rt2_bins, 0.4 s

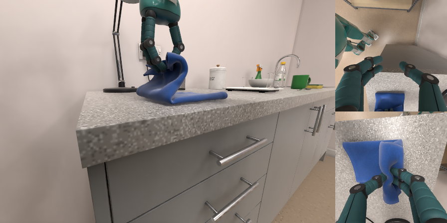R 478 105 992, 3 -2 -100, -71 71 -3, 5, tips 0 -17 146, 12 5 147, -12 6 147. L 282 298 1036, 0 0 -100, 71 70 0, 36, tips 0 27 145, 12 -26 146, -12 -26 147. Camera 185 22 950, 95 23 -22, 24 -97 0

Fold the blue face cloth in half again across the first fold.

0 147 109 108 131 132 132 255 128 128 128 128 128 128 128 128 128 128 128 128 128 128 128 182 128 128 128 128 128 128 128 128 128
